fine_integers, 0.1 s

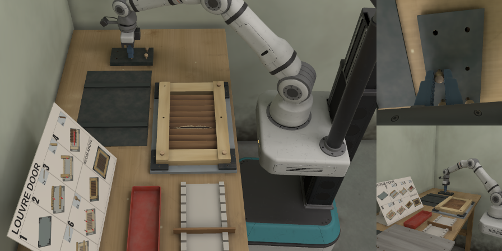R 671 -222 35, 0 0 -100, 5 -100 0, 13. Base. Camera 374 1135 1175, 3 -66 -75, -100 -5 0
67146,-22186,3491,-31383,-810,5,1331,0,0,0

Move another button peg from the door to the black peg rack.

67068,-22213,3476,-31392,-811,79,2631,18,-3,3
